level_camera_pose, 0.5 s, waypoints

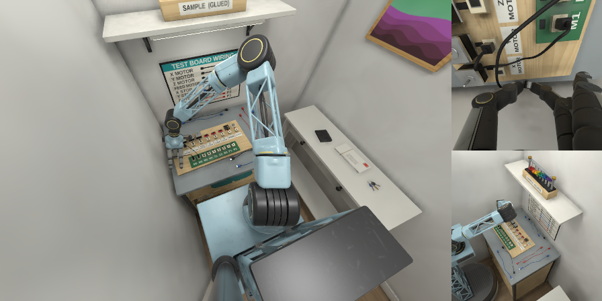R -326 821 500, -23 96 -14, 28 -7 -96, 10, tips 0 -19 176, 30 103 174, 0 15 178, -30 97 175. Base. Camera 899, 0 84 54, 100 0 0
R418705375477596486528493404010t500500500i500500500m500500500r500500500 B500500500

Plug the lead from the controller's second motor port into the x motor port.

R425696367477595481539491409000t500506498i500506496m500492497
